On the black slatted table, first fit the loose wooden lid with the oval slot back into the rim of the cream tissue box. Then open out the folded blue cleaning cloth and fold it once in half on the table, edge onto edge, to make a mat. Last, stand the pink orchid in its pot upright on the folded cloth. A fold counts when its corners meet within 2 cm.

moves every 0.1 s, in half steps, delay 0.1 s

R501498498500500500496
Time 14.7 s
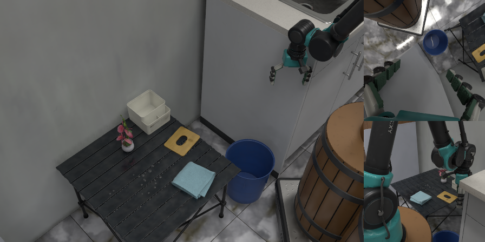C549 R607791554500600500400500500116

R483506498502496501500
R456520498505488503489
R430534496507480504500
R411542495509476505485
R402546494511472505500
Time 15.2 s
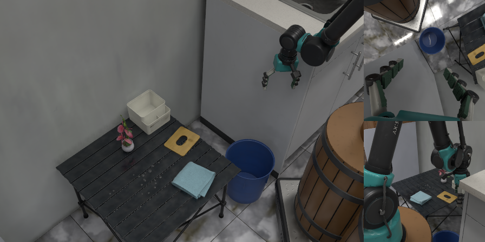C549 R596796553498600504401499490103

R399546495512472508493
R400546494510472507500
R400548494510472507492
R400548494510472507500
R402546494512472508491
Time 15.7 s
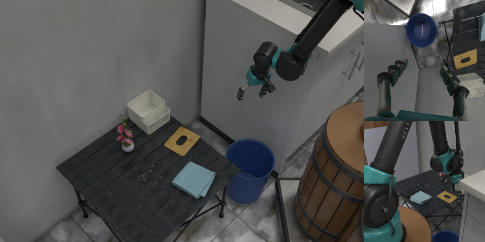C549 R568810552491599512407496465085

R401546496512472508500
R399546495510472507492
R400546494510472507500
R400546494512472508492
R400546494512472506500
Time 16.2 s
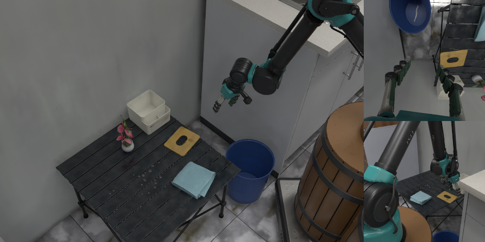C549 R541823550482597518419496441071

R400546494511472505489
R400546494510472507500
R401546496510472507500
R412554495510476507500
R432566497508482506500
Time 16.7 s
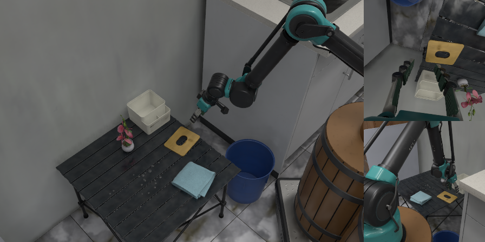C549 R514837549472594522437499422056

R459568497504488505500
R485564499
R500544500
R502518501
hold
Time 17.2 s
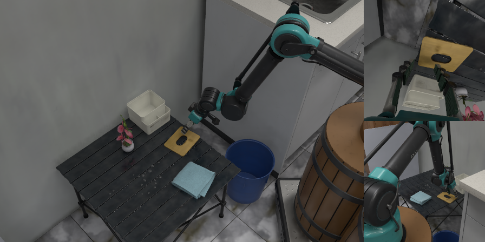C549 R507853548468592522443500418056

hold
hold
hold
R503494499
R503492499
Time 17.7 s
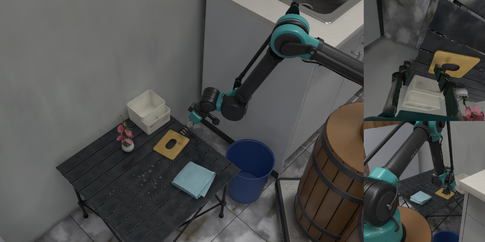C549 R507853548468592522443500418056

hold
hold
R496498498
R480502492
R462506483500498500500
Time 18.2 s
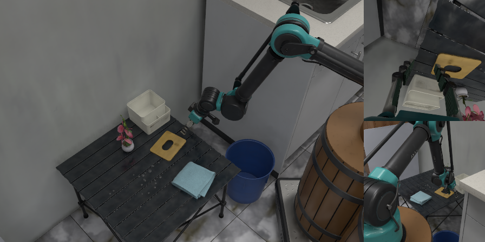C549 R506853548468592522442500418056

R444508478500496500500
R438510477502496501500
R446512479502496501500
R462516483
R480518490
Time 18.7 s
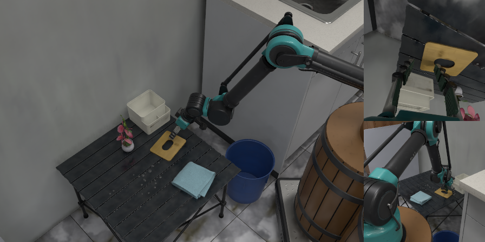C549 R492856543468592522445501417056

R491522495
R498522499
R500522500
R503512499
hold
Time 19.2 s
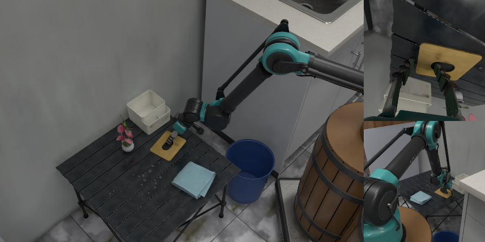C549 R490862542467592522445500416057

R503506499500500500497
R503506499498500499509
hold
R503506499498500499490
R501506498500500500500
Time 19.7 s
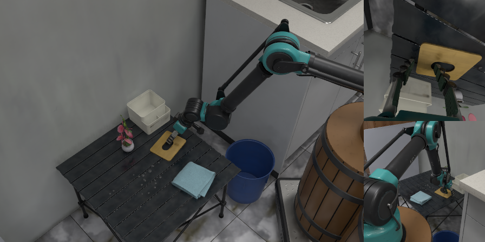C549 R490862542467592521445500416055

hold
hold
R502508501498500499505
hold
hold
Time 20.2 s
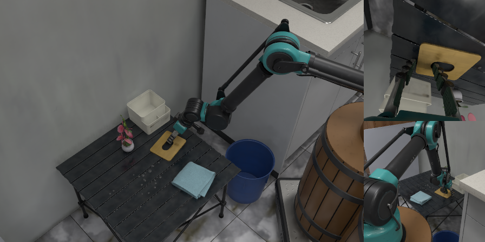C549 R490861542467592521445500416048

R502508501500500500490
R500504500500500500490
R500504500501500498490
R500504500501500498490
R502504501500500500490
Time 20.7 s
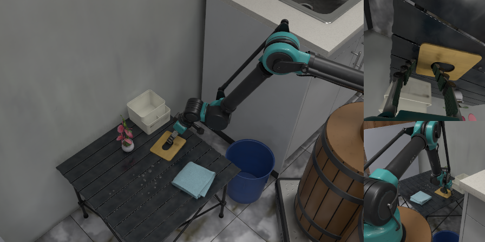C549 R490862542467592522445500416049

R502506501500500500490
R502506501500500500490
R500506500500500500490
R500508500500500500486
hold
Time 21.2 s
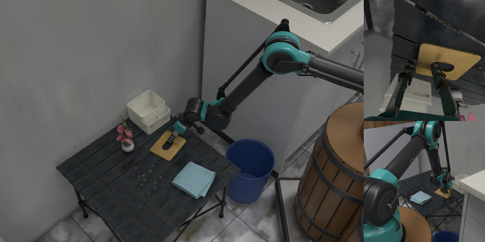C549 R491861542467592522445500416040

hold
hold
hold
hold
R500492500
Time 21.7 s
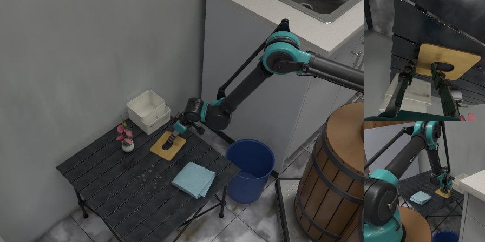C549 R491861542467592522445500416039

R500478500
R500468500
R500466500
R501476498
R503488499
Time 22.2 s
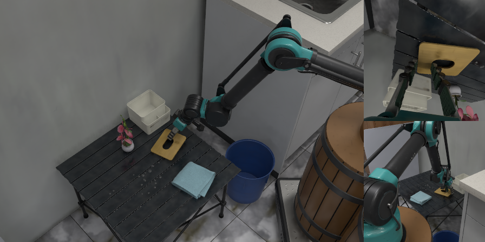C549 R490856542467592521445500416037

hold
hold
R500470500
R500442500
R500422500
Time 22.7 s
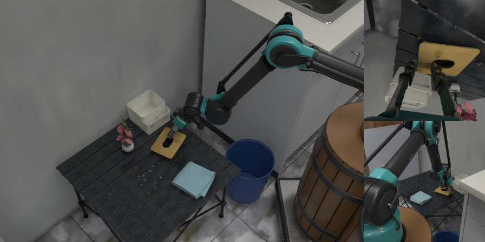C549 R490852542467592521445500416037

R496416507500502500500
R487416525499504502500
R477424544498508504500
R465438563498512504500
R458452577497516505500
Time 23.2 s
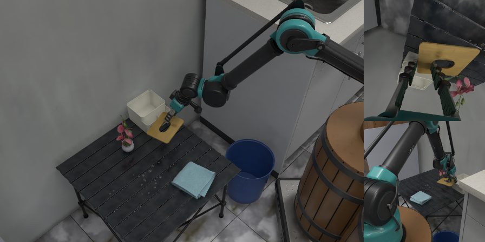C549 R487832549468592522442499419037

R453464586497518505500
R452472590497518505500
R452482590496518507500
R452492590498518508500
R456500581499516506500
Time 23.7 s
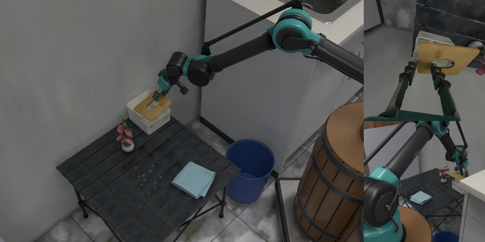C549 R474825572468592523429494429037

R464508567499514506500
R480522539500508504500
R492532516501504503500
R499524502
hold
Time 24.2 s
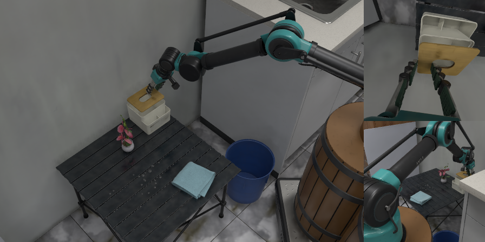C549 R467831584468591525424491436037

hold
hold
hold
hold
hold
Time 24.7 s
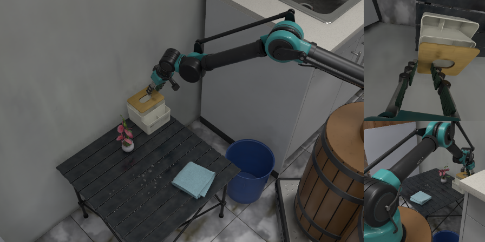C549 R467831584468591525424491436037

hold
R501506494
R502516492
R501516494
R501512498
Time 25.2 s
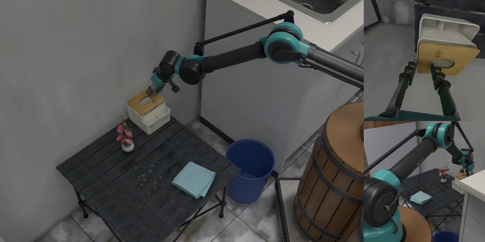C549 R467834583468591525424491436037

R501510498
R501508498
hold
R502500501
hold
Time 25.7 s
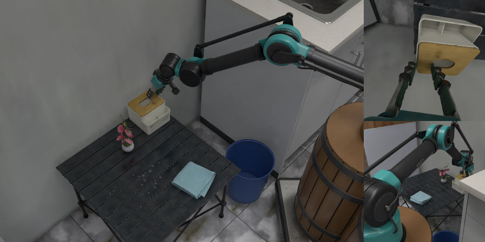C549 R467836583468591525424491436037

hold
R502498501
R504496502
R504498502505500496500
R502500501507500495500
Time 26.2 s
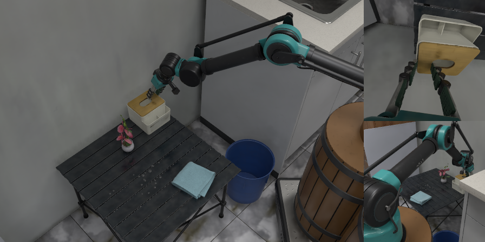C549 R467836583468591525424491436037

R501500498505500494500
hold
hold
R501494498
R503490499
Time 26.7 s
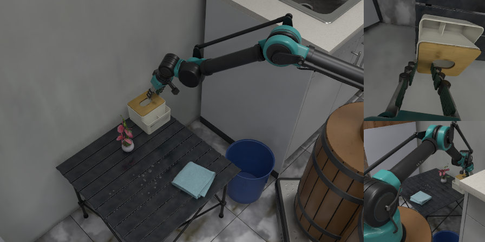C549 R467836583469591527424493436037

R502490501
R502490501
R502492501
hold
hold
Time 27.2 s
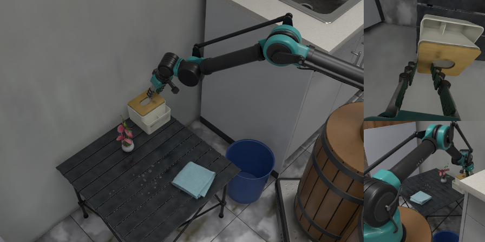C549 R468835583471591528424495436037

hold
R503500499
R503506499
hold
hold
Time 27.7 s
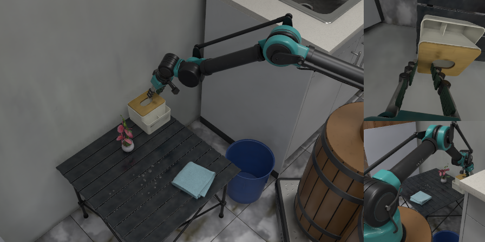C549 R468836583470591528424495436037

hold
R500496500
R500496500502500501515
hold
hold
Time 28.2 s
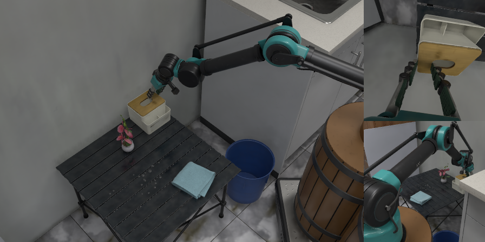C549 R468836584470591528424495436037

hold
hold
hold
hold
hold
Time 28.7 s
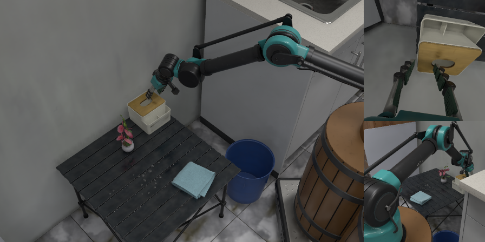C549 R468836584470591528424495436052

R502478496
R499464488499498497500
R497470467498496495500
R493488447499494493500
R492498437500492491500
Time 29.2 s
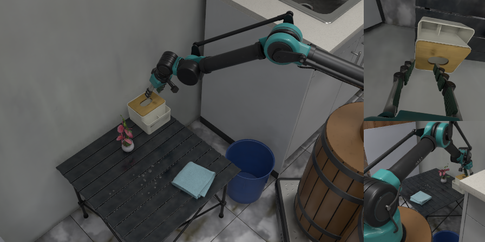C549 R467831579472592527425496434052

R492500442498492490500
R493504456
R496510473499496497500
R500514487
R502514496
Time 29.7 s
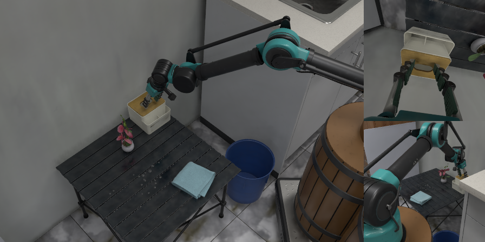C549 R465834568476594525428500430052

R500510500
R499504502
R499506502
R500508500
R500502500
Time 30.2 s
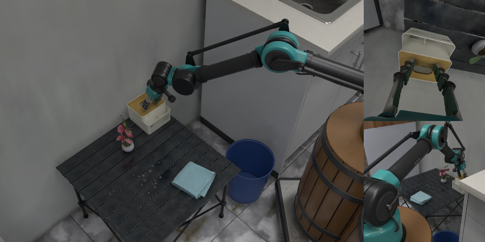C549 R465837568476594525428500430052

hold
hold
R508472493
R516448481499500497500
R533448454498498495500
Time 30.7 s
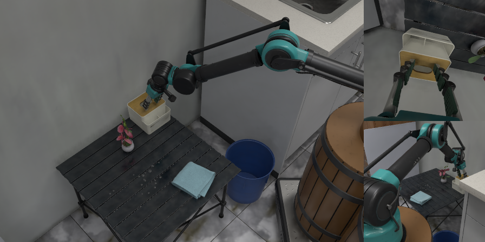C549 R466834567476594525428500430052

R547464430497496492500
R559476416497496489500
R561484412497496487500
R559492407496494487500
R557496406496494487500
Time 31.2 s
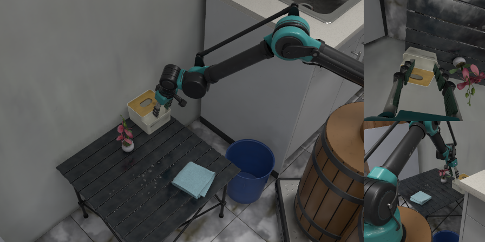C549 R479827547483596522431504428052

R552500403496496487500
R545506399496496487500
R539514398496496487500
R532520397496496487494
R524524396495494488500
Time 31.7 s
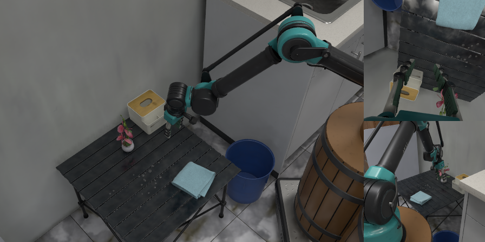C549 R491829521493598518435509425052

R520528396495494488500
R518530395495496488504
R517532396495496488490
R517530396495496488494
R516532398495496488500
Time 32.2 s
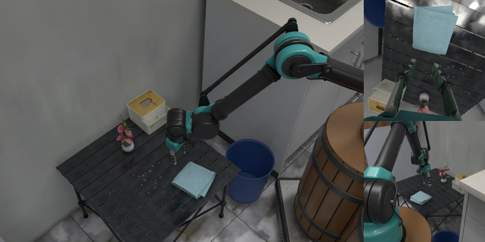C549 R496838494502599514440513421046

R515544413496496491500
R511556434495496493504
R506560462
R503554486
R503532499
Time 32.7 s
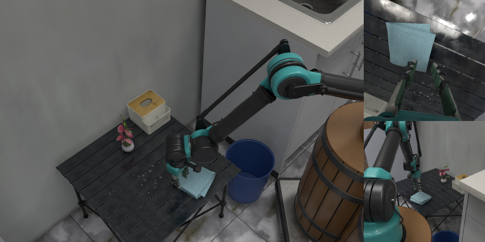C549 R499852477508599511443514419040

hold
hold
hold
hold
R500498500
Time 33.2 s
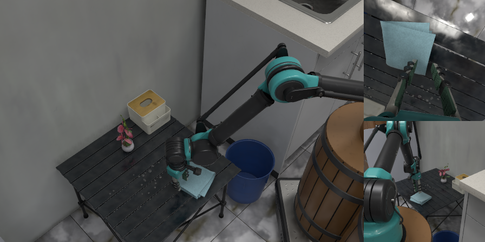C549 R499854477508599511443514419040

hold
hold
hold
hold
hold
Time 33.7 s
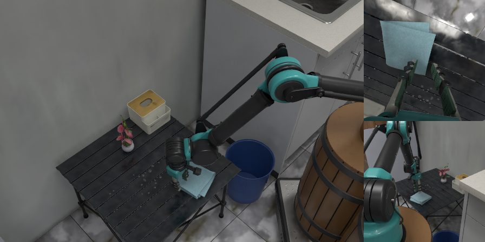C549 R499855477508599511443514419040

R502498501
hold
hold
hold
R501506503495500504500
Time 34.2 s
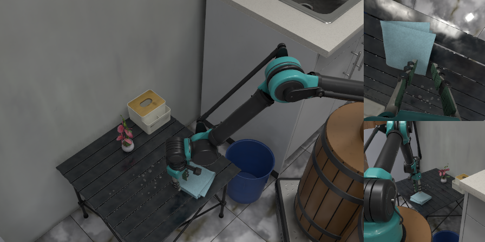C549 R499855477508599511443514419040

R501516503492500507500
R501522503493500505500
R502520501494500504490
R504510505
R508500506499500502480
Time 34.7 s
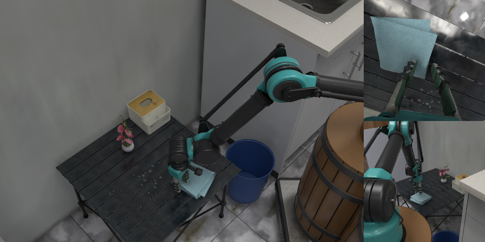C549 R499859478504600506442507419040

R509498509
R508498511500500500470
R506498510
R507500508500500500490
R507500508500500500494
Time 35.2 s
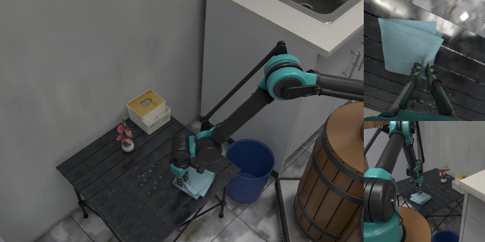C549 R501859480504600506442507419012

R505498507500500500494
R504498505500500500494
hold
R502500501500500500495
R501500498500500500495
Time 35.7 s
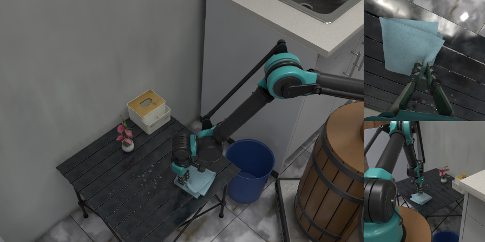C549 R502859481504600505442507419010

R501498498500500500495
hold
hold
hold
R506474505495500504500
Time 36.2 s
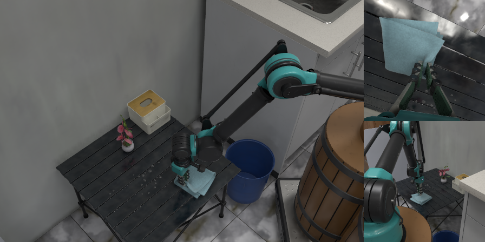C549 R502859481504600506443507418009

R513450514489500508500
R521436524486500509500
R522438532486502509500
R524444532489500508500
R523454530492500507500
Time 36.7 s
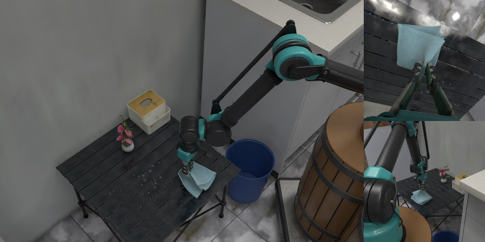C549 R506847487497600496442495419009

R513472518
R505488507497500501500
hold
hold
hold
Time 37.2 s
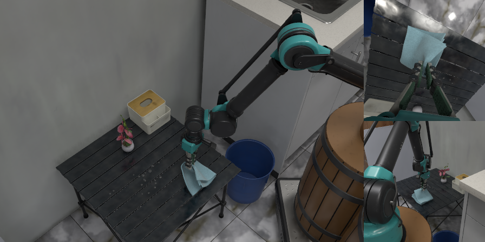C549 R508842490495600493443491419009

hold
hold
hold
hold
R493512487504502497500
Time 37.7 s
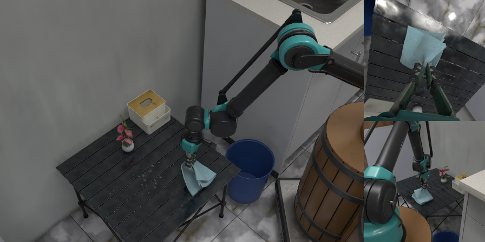C549 R508842490495600493443491418009

R485528477507502495500
R480538469510500494500
R480540469510500494500
R482540473507500495500
R487538482506500496500
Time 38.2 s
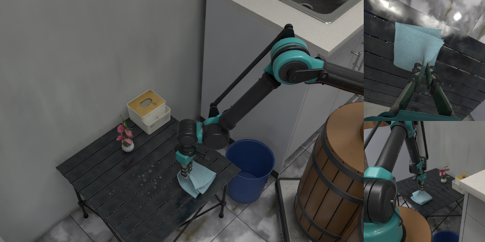C549 R504851484500600500442500419009

R489534486
R491530486504500497514
R492518489503500499509
R494506490502500501520
R497498489
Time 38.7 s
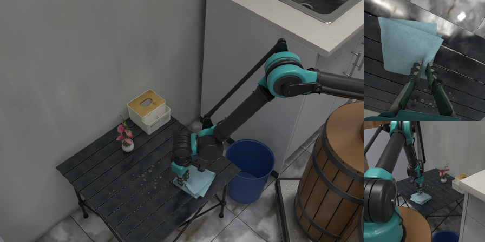C549 R501859480502600503442504418017

R495498488500500500522
R492500489
R494500490
R496498494
hold
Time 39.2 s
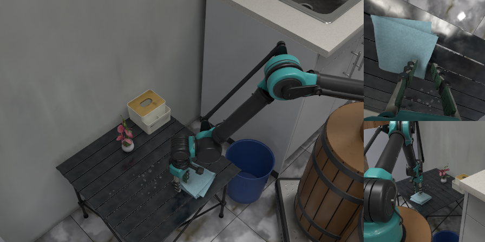C549 R499859478502600503442504418040

hold
R504498505500500500490
R507498508500500500480
R509498509
R507498508499500502470
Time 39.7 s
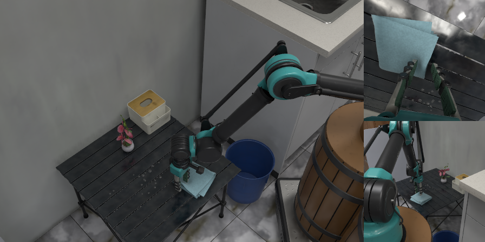C549 R500859479502600503442504418040

R506498510
R507498508500500500467
R507498508
R506500505
R504500505
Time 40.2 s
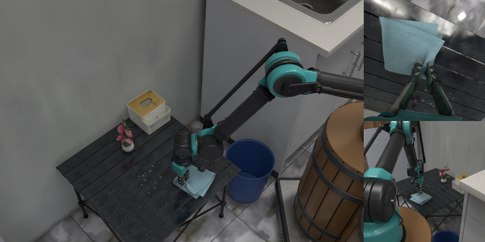C549 R502859481502600503442504418009

R502498501
hold
hold
R504486502497500501500
R506474505496500503500
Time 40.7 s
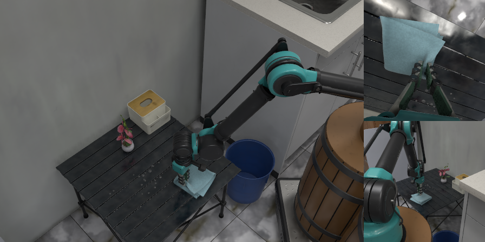C549 R502859481502600503442504418009

R507468508496500503500
R505472507496500503500
R503482504
R502492501
hold
